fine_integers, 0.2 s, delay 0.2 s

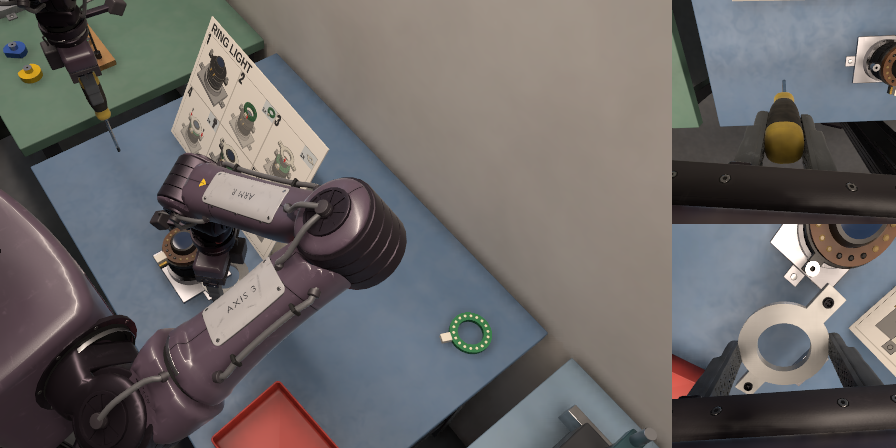R 328 -50 1017, 0 0 -100, 85 52 0, 80. L 384 309 1181, 0 0 -100, -35 -94 0, 28. Base. Camera 73 -474 1937, 43 32 -85, 64 -77 4
32786,-5004,101742,-15306,-27424,32,8015,38374,30931,118083,30877,-5656,10,2843,0,0,0

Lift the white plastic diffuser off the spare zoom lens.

32375,-8979,99968,-15309,-27433,76,7530,38367,30942,118104,30878,-5653,10,0,-4,-11,3
